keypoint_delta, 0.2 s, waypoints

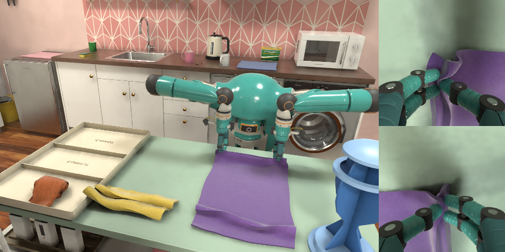R 140 565 1027, 1 100 2, 28 -2 96, 0, tips 0 -8 143, 12 11 146, -12 9 146. L 361 566 962, 1 100 2, -28 2 -96, 0, tips 0 6 142, 12 -11 146, -12 -9 145. Base. Camera 1408, 0 41 91, 100 -1 0

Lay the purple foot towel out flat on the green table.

R502507503501500505498500496t500519489i500481491m500484492 L500507503501500501501500501t500482490i500517491m500517492 B500500500
